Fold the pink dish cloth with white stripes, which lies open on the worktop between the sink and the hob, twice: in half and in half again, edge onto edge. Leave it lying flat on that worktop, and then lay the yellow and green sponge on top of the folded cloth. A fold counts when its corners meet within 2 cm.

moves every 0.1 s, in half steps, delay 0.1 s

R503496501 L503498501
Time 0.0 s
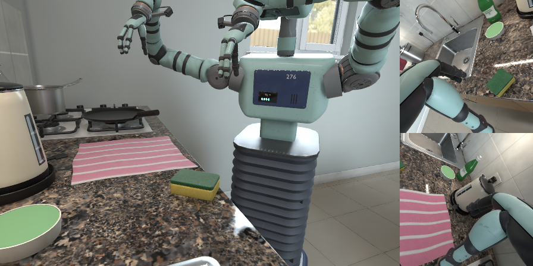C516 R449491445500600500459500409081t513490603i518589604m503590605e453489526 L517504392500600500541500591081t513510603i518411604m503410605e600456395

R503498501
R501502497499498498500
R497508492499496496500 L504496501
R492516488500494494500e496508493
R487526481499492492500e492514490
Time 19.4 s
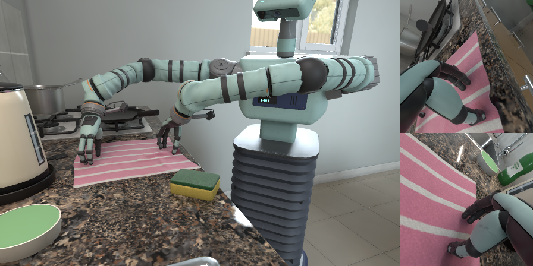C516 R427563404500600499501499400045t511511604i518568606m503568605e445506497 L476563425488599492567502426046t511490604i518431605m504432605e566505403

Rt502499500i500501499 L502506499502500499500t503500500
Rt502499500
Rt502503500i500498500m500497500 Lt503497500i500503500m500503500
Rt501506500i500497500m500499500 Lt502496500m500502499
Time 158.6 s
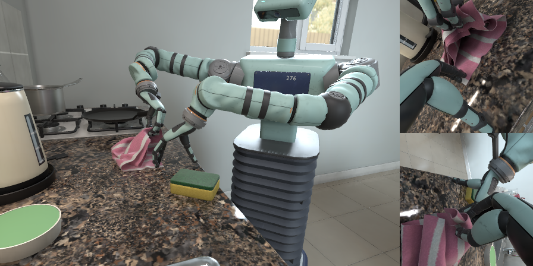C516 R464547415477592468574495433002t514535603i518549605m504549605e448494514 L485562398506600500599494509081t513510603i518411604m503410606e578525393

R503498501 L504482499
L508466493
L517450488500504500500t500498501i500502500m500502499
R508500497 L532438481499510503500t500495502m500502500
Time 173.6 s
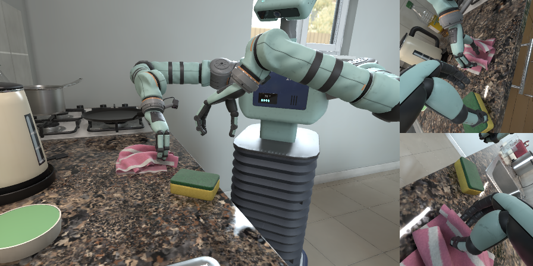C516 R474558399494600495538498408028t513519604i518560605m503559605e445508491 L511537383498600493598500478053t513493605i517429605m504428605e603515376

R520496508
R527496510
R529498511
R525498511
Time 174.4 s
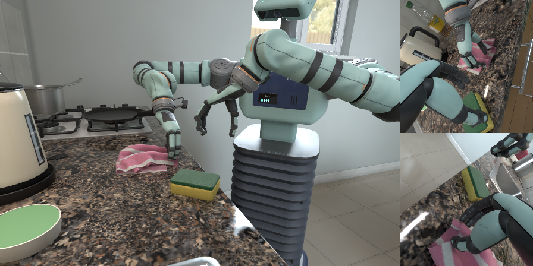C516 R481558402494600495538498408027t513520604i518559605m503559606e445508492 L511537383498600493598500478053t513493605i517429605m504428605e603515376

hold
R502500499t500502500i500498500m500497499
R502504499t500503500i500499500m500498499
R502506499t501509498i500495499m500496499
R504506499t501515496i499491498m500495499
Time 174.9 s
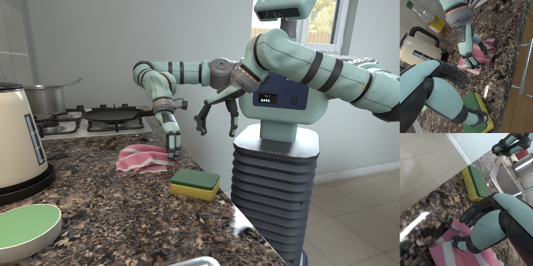C516 R481559401494600496538498408024t513521604i518558605m503557605e445508492 L511537383498600493598500478053t513493605i517429605m504428605e603515376

R504504499t501514496i499491498m500495499
Ri500493498m500496499
Rt500506499i500495499m500496499
hold
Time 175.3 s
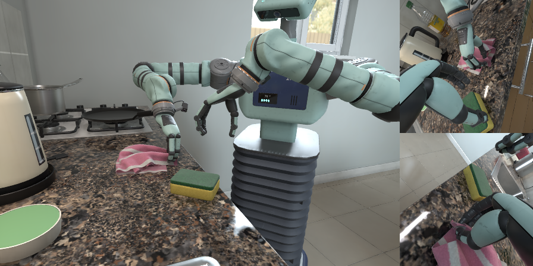C516 R481561401494600496538498408003t514535601i517549603m503552604e445509491 L511537383498600493598500478053t513493605i517429605m504428605e603515376

Rt500504499i500496499m500497500
Rt500505499i500494499m500497500
Rt500506498
Ri500493498m500496499
Rt500507497
Ri499493497
R501492502t500508497m501497499
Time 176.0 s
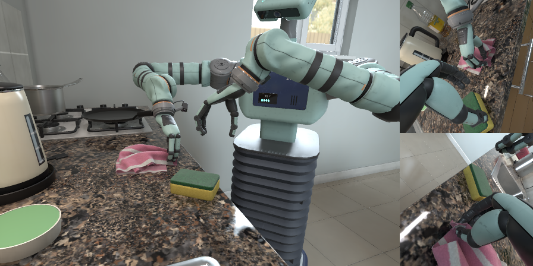C516 R481561401494600495538498408000t514536602i518549604m503548604e445509491 L511537383498600493598500478053t513493605i517429605m504428605e603515376

R500484500
R497472499
R494464500i500492497m500497499
R489460499
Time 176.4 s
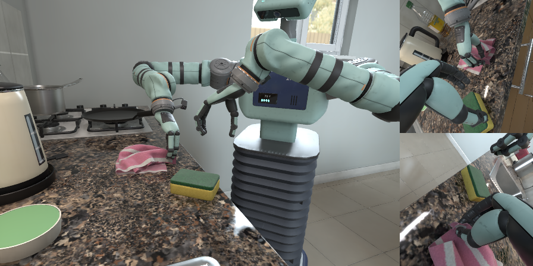C516 R480558401494600496538498408000t514536602i517549604m504548604e445508491 L510537383498600493598500478053t513493605i517429605m504428605e603515376

R485462499
R483464499
R482466497
R485472499
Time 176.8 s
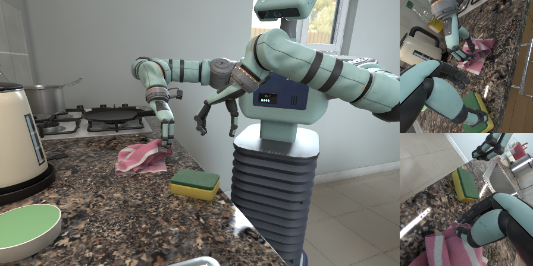C516 R477551401494600495538498408000t514536602i517549604m504548604e445504493 L511537383498600493598500478053t513493605i517429605m504428605e603515376

R489478499
R496486499
hold
hold
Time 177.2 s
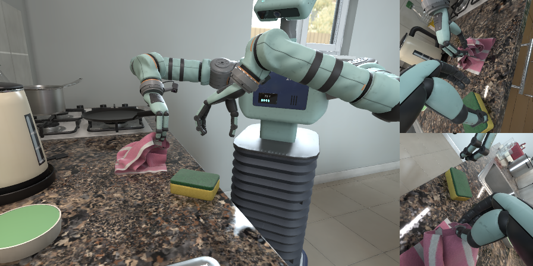C516 R473546400494600495538498408000t514536602i517549604m504548604e445502493 L510537383498600493598500478053t513493605i517429605m504428605e603515376

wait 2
R498490501 L496502506500496500500t500501500i500499500m500499500
R491484499500498500500 L486508509501492497500i500498500
R484478497500496500500 L477514514501492497500
R480472496500496500500 L472520516501492497500t500501500m500499500
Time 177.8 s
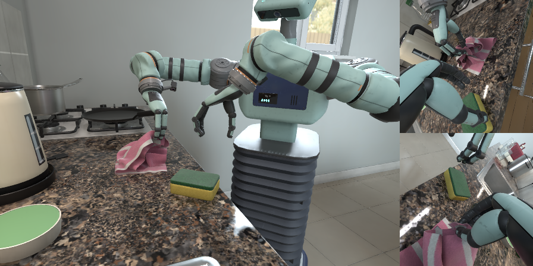C516 R472545400494600496539498408000t514536602i517549604m504548604e445502493 L509538384500600494598499481054t513494605i518428606m504427605e601515377

R477470495 L468522517501492497500
R475472494500498500500 L468522519502492499500t500502500i500499500m500499500
R473476494501496502500 L470522516502492499500m500499500
R473476494499496503500 L469524514502490499500i500499500m500499500
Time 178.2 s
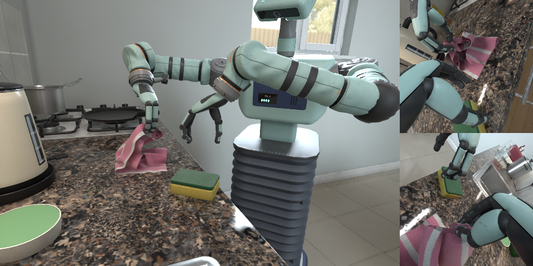C516 R467539398495600496541498409000t514536602i517549604m504548604e445501492 L501543388502600495599497487055t513495605i518427606m504427605e594517380

R470478493498496501500 L468524513502490499500m500499500
R470480493 L467524509501492497500t500501500i500499500m500499500
R470482493500498500500 L468526506501492497500i500499500m500499500
R468486494501498502500 L470528506500492500500t500502500i500498500m500498500
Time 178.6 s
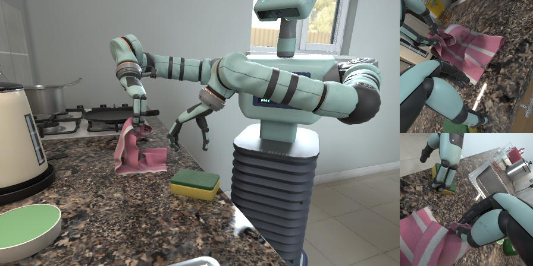C516 R460536397495600495543498410000t514536602i517549604m504548604e445500491 L495549390504600497600496493057t513496605i518426606m504426605e587519385

R475488496501496502500 L470528504500492500500
R486490496 L472526503501490497500
R494492500 L478520503501490497500
L486512502502492499500
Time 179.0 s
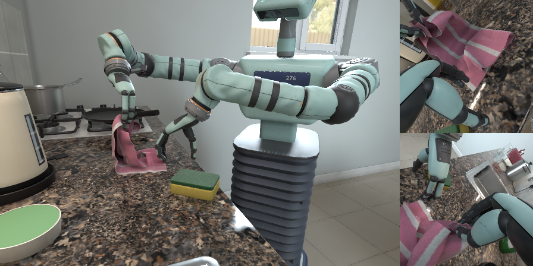C516 R454533395495600495546498411000t514536602i517549604m504548604e445501489 L486556391507600499600493500061t513497605i518424606m504424605e580520391

L494502502
hold
hold
hold
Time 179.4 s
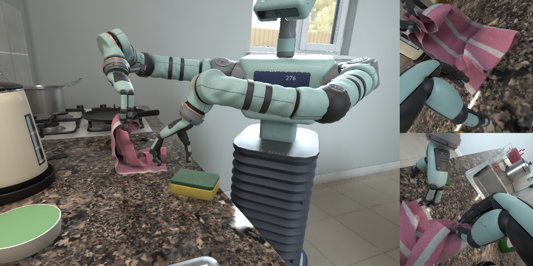C516 R453533395494600495546498411000t514536602i517549604m504548604e445501489 L484558391507600500600493504061t513497605i518424606m504424605e577521393

hold
L503486508
L501474516
L497472530
L493478542
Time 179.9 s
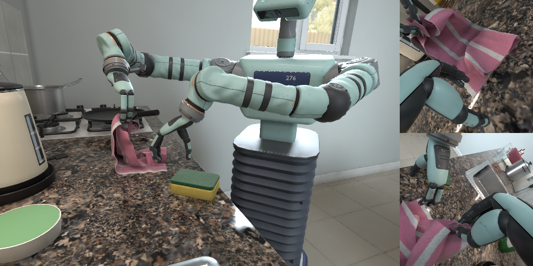C516 R453533395494600495546498411000t514536602i517549604m504548604e445501489 L484556392507600500600493504061t513497605i518424606m504424605e577519393

L488486546
L484494547
L485506545
L489516537
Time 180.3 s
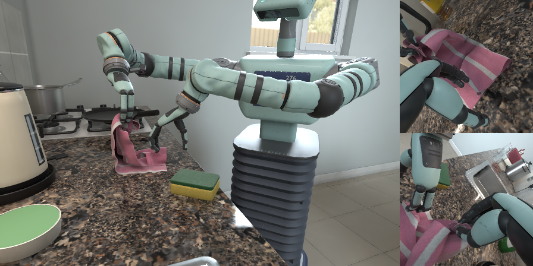C516 R453533395494600495546498411000t514536602i517549604m504548604e445501489 L480553402507600500600493504061t513497605i518424606m504424605e573518396

L495530523e491512511
L503540508e498520507
L504532501
L503518501
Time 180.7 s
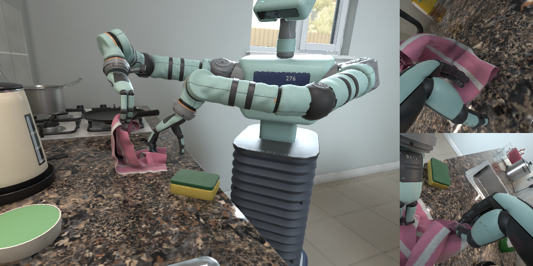C516 R453533395494600495546498411000t514536602i517549604m504548604e445501489 L478560407507600500600493504061t513497605i518424606m504424605e572521398

R503498501
hold
hold
hold
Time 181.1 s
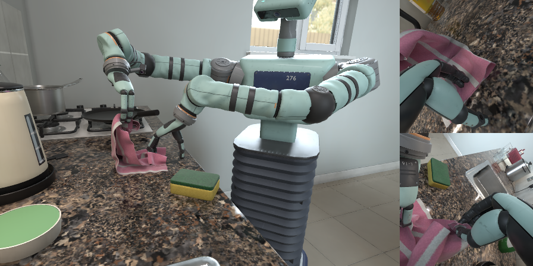C516 R453533395494600495546498411000t514536602i517549604m504548604e445501489 L478563407506600500600494504061t513497605i517424605m503424605e572522399

L504502501m500499501
Li501499500
hold
R500494500 L509502503m500498501
R493494498499500503500 L517502507e508518497
R487492494 L528502510e513532496
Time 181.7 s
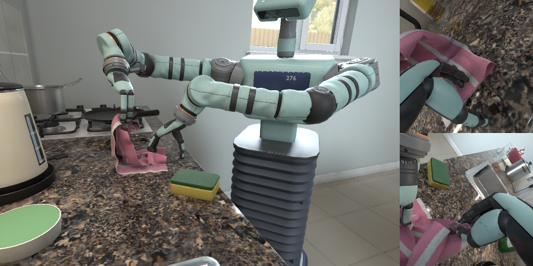C516 R453533395494600495545498411000t514536602i517549604m504548604e445501488 L479563407506600500600494504062t513498605i518423605m503423605e572523398

R483490493499500503500 L535502511e519536494
R483492493497498503500 L537502511m501503501e521534493
R482496491497500503500 L540502512e521530493
R480500492499500504500 L539502515m501504500e522528495
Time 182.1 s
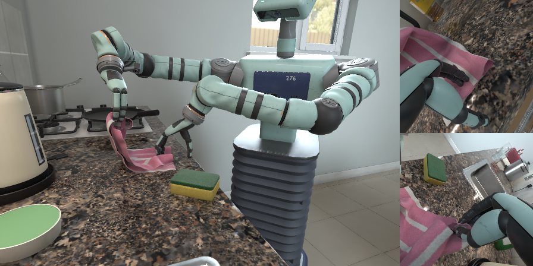C516 R449532393493600494546498411000t514536602i517549604m504548604e446501487 L485562409506600500600494504063t513498605i518423605m503420605e577530396

R481500494499500504500 L538502513i499501500m501505500e520526496
R481502494 L538502513e520526496
R483504493499500503500 L538502513e518522496
R485504494497500505500 L533502510e516516497
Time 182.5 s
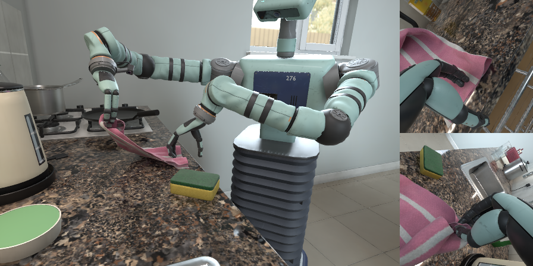C516 R444533391491599493546498411000t514536602i517549604m504548604e446502485 L492563412506600500600494504062t513498605i518423605m504423605e582536395

R491502497 L524502509m500503501e510512499
R497500499 L515502506e503506501
hold
L506502500m500504501
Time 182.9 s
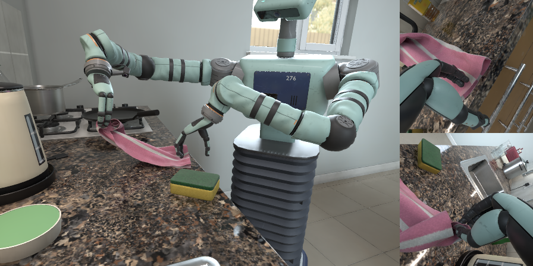C516 R442534390489599492546498411000t514536602i517549604m504548604e446503484 L497562414506600500600494504062t513498605i517424605m504423605e585539394

Lm499504500
hold
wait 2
R496506499500494500500
R489516497500488500500 Li501500500
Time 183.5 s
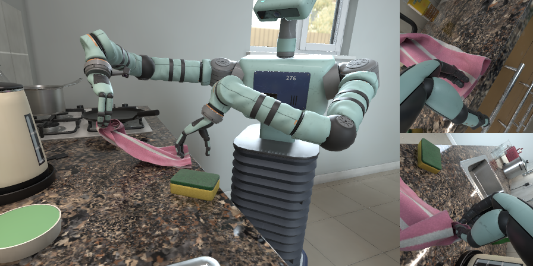C516 R441534390489599492547498412000t514536602i517549604m504548604e446503484 L497562414506600500600494503062t513498605i517424605m503424605e585539394

R482528496500488500500
R479536492500488500500 Lm501503501
R481540494500486500500
R482542496501486502500
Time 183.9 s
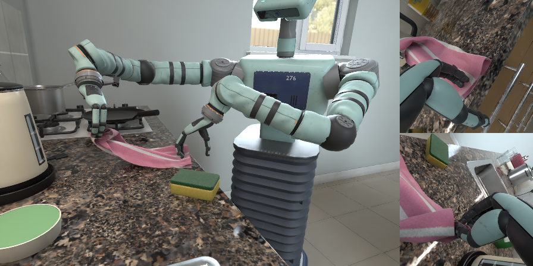C516 R437542389490599491555498417000t514535602i517549604m504548604e446508480 L497562414506600500600494503061t513498605i518424605m503424605e585539394

R484544497501486502500
R487544498500488500500
R491534499500488500500
R496522499500488500500t500508497
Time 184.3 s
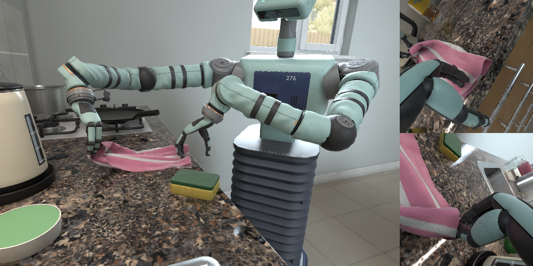C516 R433552388492599491564498423000t515535602i517549604m504548604e448513475 L497562414506600500600494504061t513498605i518424605m503424605e585539394

R500508500500492500500t499501499i500498499m500502499
R503498501t498488502i500508501m500511501 Lm501503500
Rt498479502i500516501m500517501
Rt499479502i500516501
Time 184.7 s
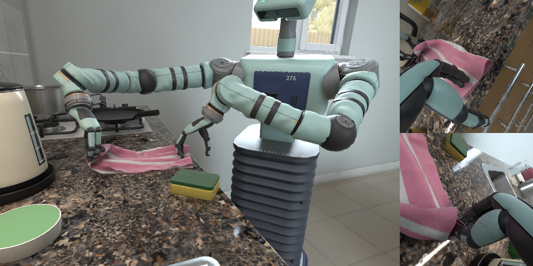C516 R433555388493599490567498426010t514530603i517552604m504554605e449515473 L497562414506600500600494504061t513498605i518424605m504424605e585539394

Rt500486501
Li499500500
Rt500498500 Lm500501501
Lm499500501
